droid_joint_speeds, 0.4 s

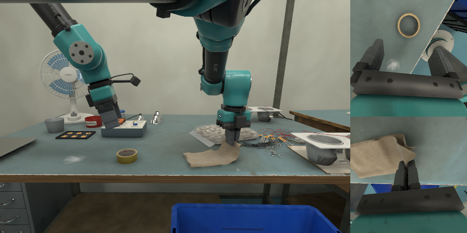R joints -9 68 57 -23 60 -23, 811 -141 58, 0 0 -100, 71 -70 0, 4. L joints -10 34 122 -36 19 -3, 579 161 137, 19 -18 -97, -71 -70 0, 90. Camera 223 -285 277, 82 52 -23, 53 -85 1

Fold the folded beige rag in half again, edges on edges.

[-0.04, -0.07, 0.16, -0.08, -0.10, 0.11, 0.93, 0.00, 0.00, 0.00, 0.00, 0.00, 0.00, 0.04]
